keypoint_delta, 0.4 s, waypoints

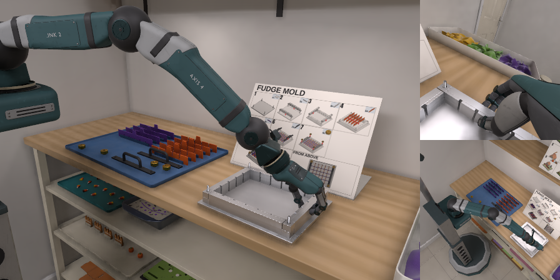R 241 418 716, 22 93 29, 80 0 -60, 14, tips 15 32 124, 24 62 125, 6 61 125. Base. Camera 1309, 0 33 95, 100 0 0

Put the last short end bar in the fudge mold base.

R501500501489500507508500493t500493500i500508500m500507500 B500500500
